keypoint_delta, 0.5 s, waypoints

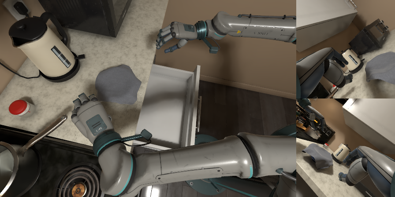R 81 423 407, -62 78 -5, -78 -63 -8, 33, tips 15 24 122, 21 71 123, 4 71 123, -13 71 119, -28 73 108. L -144 395 143, -37 77 51, 45 63 -63, 32, tips 15 -24 121, 21 -71 123, 4 -71 123, -12 -71 119, -27 -73 108. Camera 1480, 4 92 39, 100 -5 0

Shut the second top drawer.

R508484559522511493511513485t500500500m500499500r500500500l500500500 L504478496507505492505509494t500501501i500500500m500500500l500500500
